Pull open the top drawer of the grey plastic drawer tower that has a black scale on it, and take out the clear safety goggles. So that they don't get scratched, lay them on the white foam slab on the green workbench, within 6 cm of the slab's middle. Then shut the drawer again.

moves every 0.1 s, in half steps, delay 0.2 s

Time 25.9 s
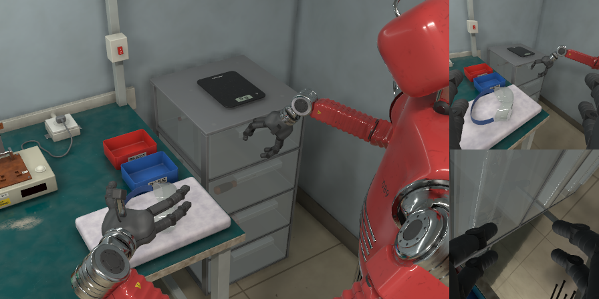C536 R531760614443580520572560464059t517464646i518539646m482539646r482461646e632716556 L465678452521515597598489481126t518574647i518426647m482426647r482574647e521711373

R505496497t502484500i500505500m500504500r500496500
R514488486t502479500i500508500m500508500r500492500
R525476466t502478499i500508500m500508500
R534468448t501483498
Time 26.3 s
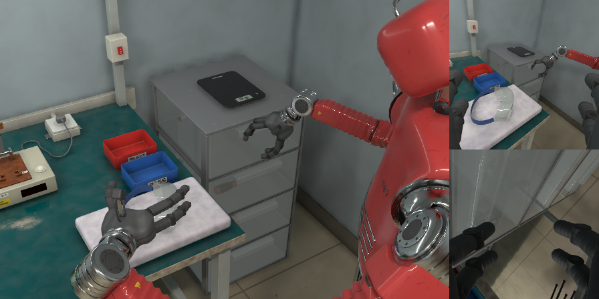C536 R532759612444580520572559464071t519456647i518542646m482542647r482458646e634716555 L465679452521515597598489481126t518574647i518426647m482426647r482574647e521711373

R543466434t499500500r500497500
R543466430t499509501e551504456
R534472448t499511501
R521482468
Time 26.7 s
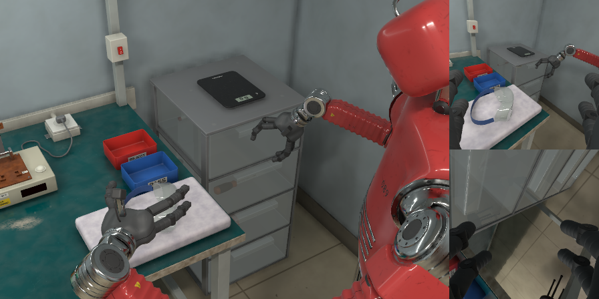C536 R540752599444580520572560464087t519445646i518548646m482548647r482452646e644716548 L465678452521515597598489481126t518574647i518426647m482426647r482574647e521711373

R510492485
hold
hold
hold
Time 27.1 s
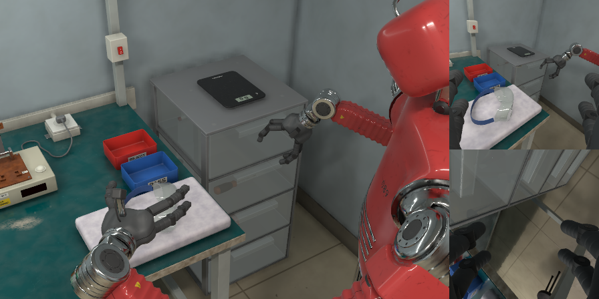C536 R543750595444580520572559463081t519451646i518548646m482548646r482452646e647716545 L465678452521515597598489481126t518574647i518426647m482426647r482574647e521711373

hold
hold
hold
hold
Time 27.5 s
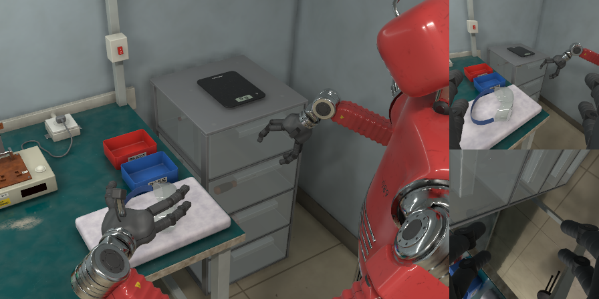C536 R543750595444580520572559463081t519451646i518548646m482548646r482452646e647716545 L465678452521515597598489481126t518574647i518426647m482426647r482574647e521711373

hold
hold
